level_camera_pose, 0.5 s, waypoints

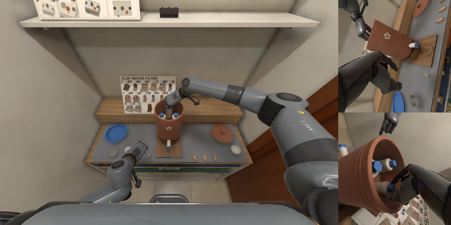R -1 540 514, -25 87 43, -89 -3 -45, 9, tips 16 28 123, 25 64 124, 6 44 67, -13 41 59. L -165 623 238, -30 89 34, -58 12 -81, 20, tips 17 -21 124, 26 -72 125, 6 -44 74, -13 -40 66. Base. Head 0 50. Camera 876, 0 77 64, 100 0 0
R500635379475587543411497455009t500500500i500500500m500500500r500500500 L459656310470589534442512419020t500500500i500500500m500500500r500500500 B500500500 E500500

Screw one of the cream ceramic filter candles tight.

R500635379492587549401497488000t504515496i499487496m500501497r500502497 L459656310470589534442511419020t500501500i500499500r500499499 E501500
